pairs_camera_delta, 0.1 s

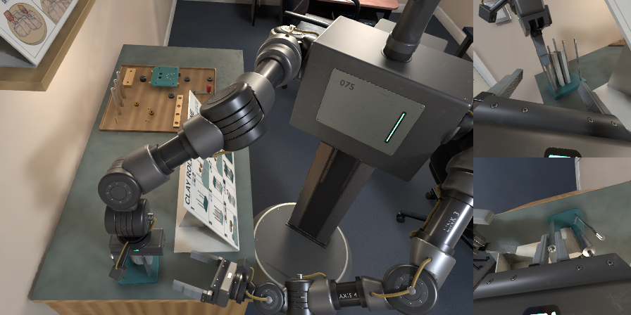R -225 247 788, -7 64 77, -100 -3 -7, 13. L -123 277 800, -95 -28 14, 22 -31 92, 110. Base. Camera 920, 7 -64 -77

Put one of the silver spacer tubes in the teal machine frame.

R: position x=-1 y=+6 z=+8 rotation rx=-0.1 ry=-0.1 rz=+0.0 grip=-13 | L: position x=+0 y=+0 z=+0 | base forward=+0 left=+0 turn_left=+0.0
